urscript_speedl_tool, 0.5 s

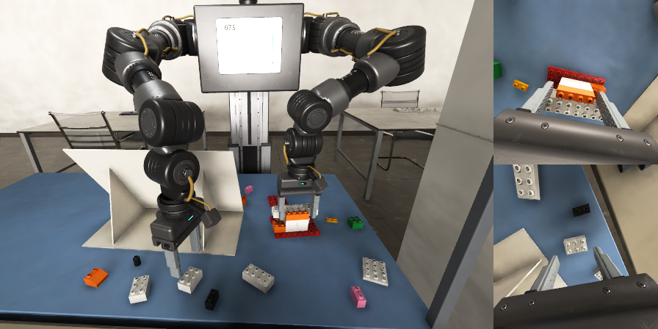R -135 365 372, 0 100 0, -35 0 -94, 62. L 132 373 535, 0 100 0, -100 0 -8, 78. Base. Camera 436, -1 38 92, 100 2 0

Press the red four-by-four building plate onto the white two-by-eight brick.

speedl(in_tool([0.000, 0.000, 0.000, 0.00, 0.00, 0.00]), a=5) # right
rq_move(111) # right
speedl(in_tool([-0.040, 0.003, -0.080, -0.01, 0.00, -0.25]), a=5) # left
rq_move(74) # left
set_base([0.000, 0.000, 0.000])
